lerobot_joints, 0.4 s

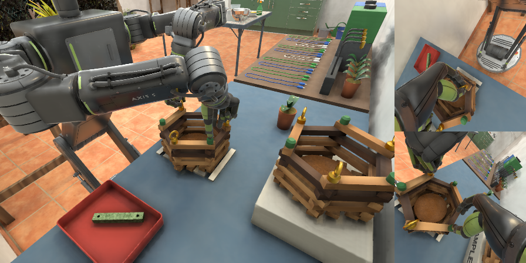R joints 93 15 -86 60 120 -76 -59, 541 3 147, 0 -1 -100, -19 98 -1, 34, tips 16 23 124, 24 71 126, 7 72 126, -10 40 66, -21 39 60. L joints 100 32 -89 108 111 -80 -39, 378 67 151, 14 30 -94, 40 85 33, 1, tips 15 -38 124, 22 -53 125, 6 -55 124, -10 -43 56, -22 -41 51. Torso joints 391. Base. Camera 758 -379 482, -45 64 -62, 83 56 -3
{"right_j1.pos": 93.0, "right_j2.pos": 15.4, "right_j3.pos": -86.0, "right_j4.pos": 59.8, "right_j5.pos": 120.5, "right_j6.pos": -75.6, "right_j7.pos": -58.7, "right_grip.pos": 35, "right_thumb_x.pos": 15.5, "right_thumb_y.pos": 22.7, "right_thumb_z.pos": 124.2, "right_index_x.pos": 23.7, "right_index_y.pos": 71.1, "right_index_z.pos": 125.6, "right_middle_x.pos": 6.5, "right_middle_y.pos": 71.5, "right_middle_z.pos": 125.5, "right_ring_x.pos": -9.7, "right_ring_y.pos": 39.9, "right_ring_z.pos": 66.0, "right_little_x.pos": -21.2, "right_little_y.pos": 39.2, "right_little_z.pos": 59.5, "left_j1.pos": 100.1, "left_j2.pos": 32.0, "left_j3.pos": -88.7, "left_j4.pos": 108.0, "left_j5.pos": 111.1, "left_j6.pos": -79.9, "left_j7.pos": -39.3, "left_grip.pos": 1, "left_thumb_x.pos": 14.7, "left_thumb_y.pos": -38.4, "left_thumb_z.pos": 123.9, "left_index_x.pos": 22.4, "left_index_y.pos": -53.3, "left_index_z.pos": 125.0, "left_middle_x.pos": 5.7, "left_middle_y.pos": -55.2, "left_middle_z.pos": 124.4, "left_ring_x.pos": -10.5, "left_ring_y.pos": -42.9, "left_ring_z.pos": 55.7, "left_little_x.pos": -22.0, "left_little_y.pos": -41.4, "left_little_z.pos": 50.6, "t1.pos": 391.2, "forward.pos": 0.0, "left.pos": 0.0, "turn_left.pos": 0.0}

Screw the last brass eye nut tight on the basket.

{"right_j1.pos": 92.1, "right_j2.pos": 15.5, "right_j3.pos": -86.0, "right_j4.pos": 59.8, "right_j5.pos": 120.6, "right_j6.pos": -75.2, "right_j7.pos": -59.3, "right_grip.pos": 33, "right_thumb_x.pos": 13.6, "right_thumb_y.pos": 24.6, "right_thumb_z.pos": 125.2, "right_index_x.pos": 23.7, "right_index_y.pos": 70.9, "right_index_z.pos": 125.6, "right_middle_x.pos": 6.5, "right_middle_y.pos": 71.5, "right_middle_z.pos": 125.6, "right_ring_x.pos": -9.7, "right_ring_y.pos": 39.8, "right_ring_z.pos": 65.5, "right_little_x.pos": -21.2, "right_little_y.pos": 39.5, "right_little_z.pos": 59.6, "left_j1.pos": 99.4, "left_j2.pos": 30.4, "left_j3.pos": -87.6, "left_j4.pos": 106.2, "left_j5.pos": 113.4, "left_j6.pos": -84.1, "left_j7.pos": -51.9, "left_grip.pos": 4, "left_thumb_x.pos": 14.7, "left_thumb_y.pos": -36.0, "left_thumb_z.pos": 124.1, "left_index_x.pos": 22.6, "left_index_y.pos": -55.7, "left_index_z.pos": 125.2, "left_middle_x.pos": 5.8, "left_middle_y.pos": -58.2, "left_middle_z.pos": 124.5, "left_ring_x.pos": -10.7, "left_ring_y.pos": -43.2, "left_ring_z.pos": 55.6, "left_little_x.pos": -21.2, "left_little_y.pos": -40.6, "left_little_z.pos": 51.1, "t1.pos": 390.2, "forward.pos": 0.0, "left.pos": 0.2, "turn_left.pos": 0.0}
